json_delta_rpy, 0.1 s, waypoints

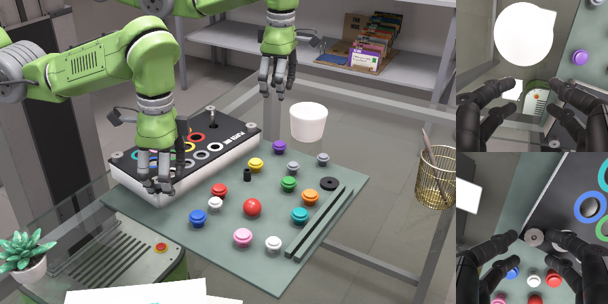R 453 -130 69, 0 0 -100, -38 93 0, 33, tips 19 -25 147, 18 25 147, -18 24 147, -18 -24 147. L 495 229 119, 0 0 -100, 16 -99 0, 40, tips 19 28 147, 18 -28 147, -18 -28 147, -18 28 147. Base. Camera 912 -600 551, -47 69 -55, 84 55 -2

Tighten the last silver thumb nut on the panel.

{"right": {"position": {"x": 0.7, "y": 0.8, "z": -0.6}, "rotation": {"roll": 0.1, "pitch": -0.4, "yaw": -7.1}, "index": {"index_x": 0.0, "index_y": 0.5, "index_z": -0.1}, "middle": {"middle_x": 0.0, "middle_y": 0.5, "middle_z": 0.1}}, "left": {"position": {"x": -0.4, "y": -0.8, "z": 0.3}, "index": {"index_x": 0.0, "index_y": 1.0, "index_z": 0.0}, "middle": {"middle_x": 0.0, "middle_y": 1.0, "middle_z": 0.0}, "ring": {"ring_x": 0.0, "ring_y": -1.0, "ring_z": 0.1}}, "base": {"forward": 0.1, "left": -0.5, "turn_left": 0.0}}
